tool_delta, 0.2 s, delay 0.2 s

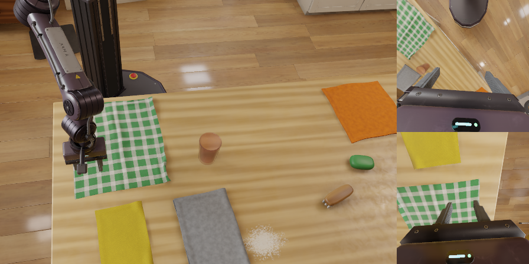R -220 1019 590, 0 100 0, -97 0 -24, 50. L 163 671 1056, 0 100 0, 55 0 83, 110. Camera 1101, 8 80 59, 100 -10 0

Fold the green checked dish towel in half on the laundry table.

R498534498499500499500 L500500500500500500500
